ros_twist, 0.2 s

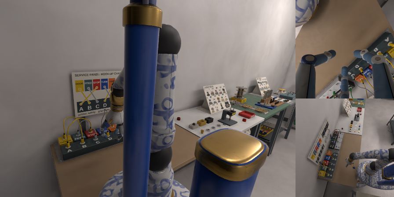R 370 11 192, 15 6 -99, 97 19 16, 50, tips 0 -33 146, 28 17 146, -29 16 147. Base. Camera -272 291 611, 76 -57 -30, -58 -81 6

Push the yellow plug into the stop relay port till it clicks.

finished: true
